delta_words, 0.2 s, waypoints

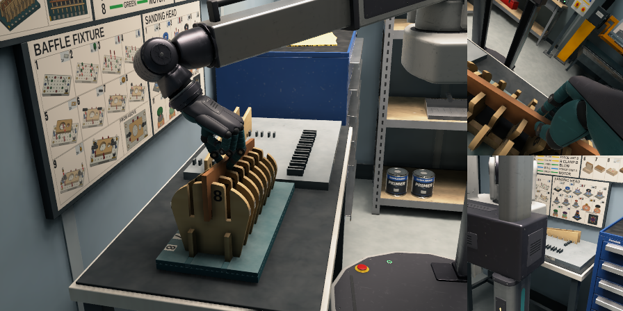R -27 351 885, 2 100 9, 97 0 -22, 4, tips 15 37 122, 23 57 122, 5 56 123, -8 29 64, -17 31 56. Base. Camera 518, -1 36 93, 100 4 0

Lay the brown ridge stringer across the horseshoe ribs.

R down 3 away 1 close 4t502519492i500493498m500489494r500500499l501500501 B500500500
